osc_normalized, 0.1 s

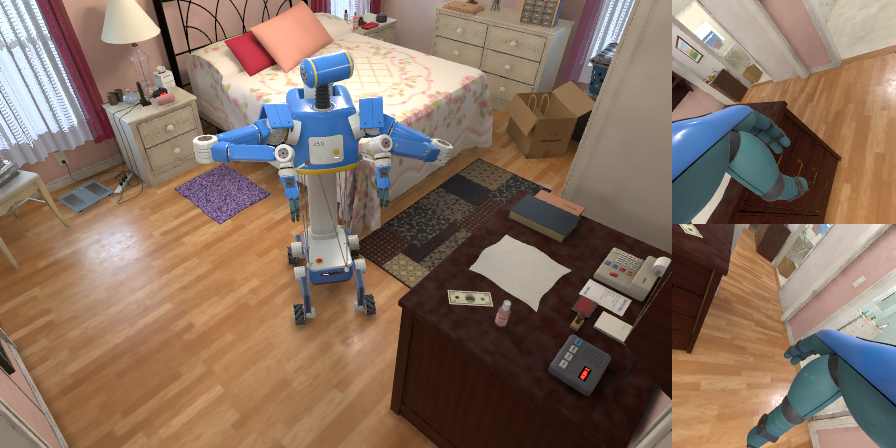R 465 -172 1007, 0 -1 -100, 100 -1 0, 96, tips 15 -13 123, 21 105 124, 4 106 126. L 466 179 1006, 0 0 -100, -100 0 0, 48, tips 15 -15 124, 21 -78 125, 4 -79 125. Base. Camera 1854 -204 2121, -75 11 -66, 16 99 -2

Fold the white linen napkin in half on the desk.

[-0.001, -0.007, -0.001, 0.005, -0.001, 0.000, -1.00, 0.000, 0.000, 0.000, 0.000, 0.000, 0.000, 0.000, 0.000, 0.000, 0.000, -0.008, 0.001, 0.004, -0.001, 0.000, -0.01, 0.000, 0.000, 0.000, 0.000, 0.000, 0.000, 0.000, 0.000, 0.000, 0.044, 0.030, 0.020]
